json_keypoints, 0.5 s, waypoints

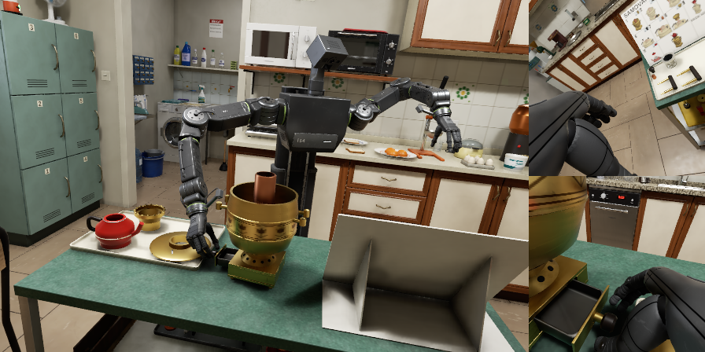R 544 -442 39, 24 52 -82, 89 -45 -2, 38, tips 13 14 104, 20 65 105, 5 64 105, -8 33 56, -18 33 50. L 350 422 337, 0 0 -100, -100 0 0, 81, tips 13 10 103, 18 -89 104, 3 -90 105, -11 -90 102, -24 -88 86. Base. Camera 1401 -517 532, -93 23 -29, 21 97 8
{"right": {"points": [514.3, -503.8, 136.9, 517.5, -428.5, 39.1, 569.6, -454.6, 38.0], "thumb": [12.9, 13.8, 104.4], "index": [19.7, 65.2, 105.4], "middle": [5.2, 64.1, 105.1], "ring": [-8.3, 33.1, 55.6], "little": [-17.6, 33.1, 49.6]}, "left": {"points": [350.1, 422.5, 457.4, 299.5, 422.4, 337.5, 400.1, 422.4, 337.3], "thumb": [12.6, 10.4, 103.3], "index": [17.7, -89.0, 104.3], "middle": [3.3, -89.5, 105.2], "ring": [-10.6, -90.1, 102.1], "little": [-23.7, -87.9, 85.7]}, "base": [0.0, 0.0, 0.000]}

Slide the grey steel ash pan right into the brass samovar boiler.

{"right": {"points": [514.1, -502.3, 133.5, 528.8, -432.6, 35.5, 558.6, -447.6, 34.9], "thumb": [13.0, 26.1, 104.5], "index": [19.8, 51.2, 105.5], "middle": [5.2, 51.0, 105.4], "ring": [-8.3, 34.2, 55.6], "little": [-17.6, 33.1, 50.5]}, "left": {"points": [349.4, 422.6, 457.7, 298.9, 422.3, 337.8, 399.5, 422.2, 337.6]}, "base": [0.0, 0.1, 0.000]}
